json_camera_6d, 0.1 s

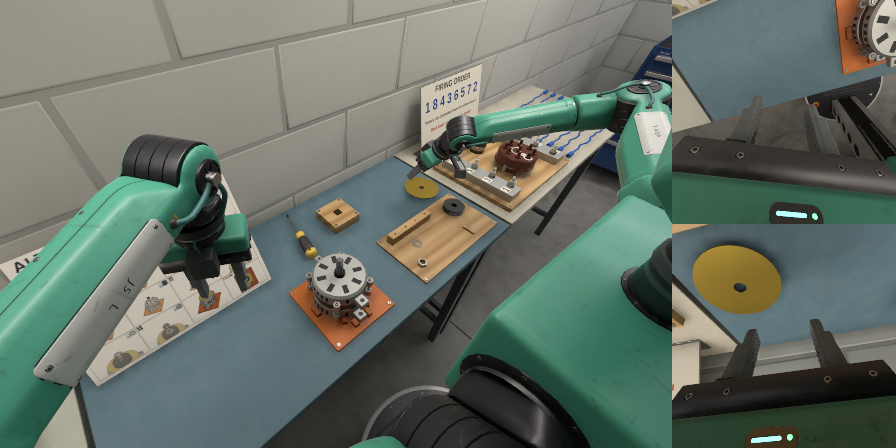R 268 -171 1019, -32 34 88, -78 43 -46, 57. L -172 93 475, -1 71 71, 98 -15 16, 46. Base. Camera 700, 1 -70 -71
{"right": {"position": [0.268, -0.171, 1.019], "rotation": [0.540, 0.832, -0.127, -0.777, 0.434, -0.456], "gripper": 0.057}, "left": {"position": [-0.172, 0.093, 0.475], "rotation": [-0.220, -0.691, 0.689, 0.975, -0.148, 0.163], "gripper": 0.046}, "base": [0.000, 0.000, 0.000]}

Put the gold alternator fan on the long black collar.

{"right": {"position": [0.278, -0.152, 1.064], "rotation": [0.524, 0.850, -0.062, -0.770, 0.441, -0.461], "gripper": 0.057}, "left": {"position": [-0.172, 0.093, 0.475], "rotation": [-0.220, -0.691, 0.689, 0.975, -0.149, 0.163], "gripper": 0.046}, "base": [0.000, 0.000, 0.000]}
